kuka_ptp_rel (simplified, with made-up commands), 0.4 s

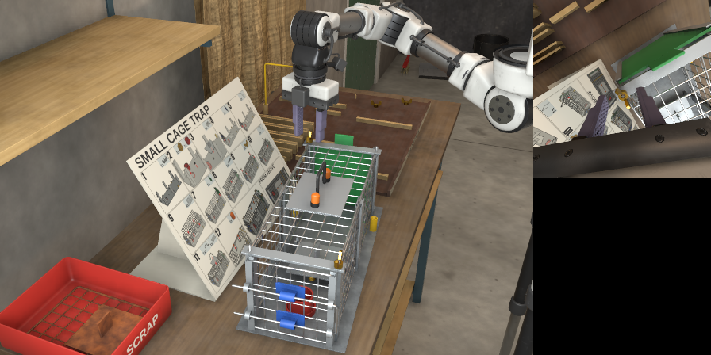R joints 32 104 -73 110 -71 100 5, 636 186 183, 0 0 -100, -97 23 0, 43. Torso joints 575. Base. Camera 265 1237 732, 35 -78 -51, -92 -40 -2

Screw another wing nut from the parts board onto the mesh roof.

PTP_REL {A1 0.23, A2 0.93, A3 -0.53, A4 0.02, A5 0.66, A6 -0.96, A7 -44.91}
